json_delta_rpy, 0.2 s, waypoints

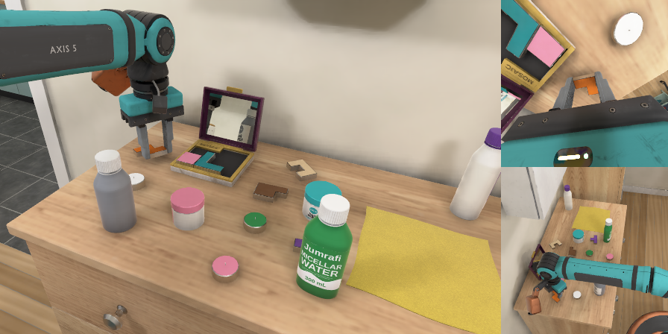R 675 -117 27, 0 0 -100, -78 62 0, 38. Camera 92 -449 404, 82 18 -54, 25 -97 5

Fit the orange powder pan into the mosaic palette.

{"arm": {"position": {"x": -0.1, "y": 0.2, "z": 15.9}, "rotation": {"roll": 0.0, "pitch": -0.1, "yaw": 0.3}, "grip": 0.30}}
